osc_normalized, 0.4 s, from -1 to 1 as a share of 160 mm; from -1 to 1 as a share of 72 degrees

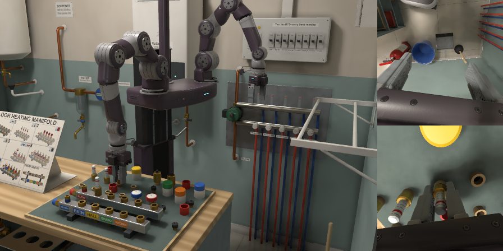R 114 -446 902, 0 0 -100, 98 20 0, 23. L 323 256 1153, 0 0 -100, 0 100 0, 94. Base. Camera 1166 -1248 1505, -62 73 -28, 76 65 0

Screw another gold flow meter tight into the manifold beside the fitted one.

[0.087, -0.097, 0.256, 0.000, -0.001, 0.185, 1.00, -0.002, 0.000, 0.001, 0.000, 0.000, 0.000, -1.00, 0.000, 0.000, 0.000]
